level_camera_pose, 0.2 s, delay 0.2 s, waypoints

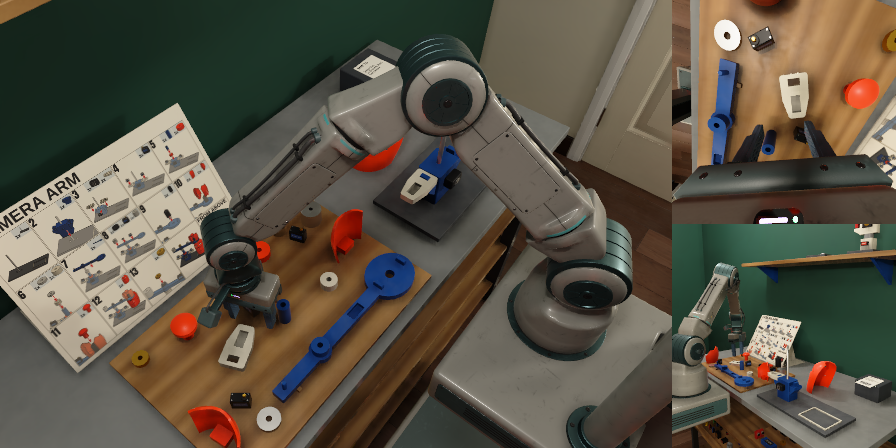R -143 855 484, 3 100 2, -95 2 30, 57. Base. Camera 946, 0 78 63, 100 0 0
R464714371503600502405502530057 B500500500

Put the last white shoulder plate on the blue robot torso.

R457720363500600500403500526057
